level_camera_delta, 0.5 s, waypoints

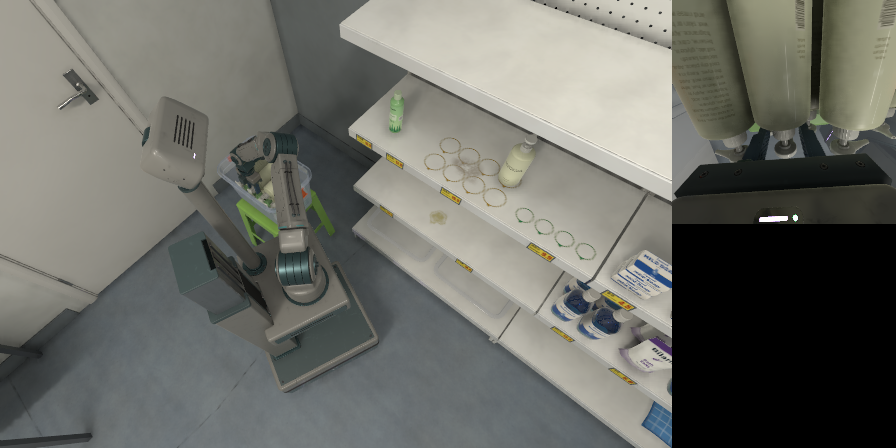R -497 1311 894, -5 100 -7, 77 0 -64, 41. Base. Camera 1890, -8 88 46, 100 9 0

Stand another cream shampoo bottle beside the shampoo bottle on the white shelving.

R499517499500500500500 B500500500
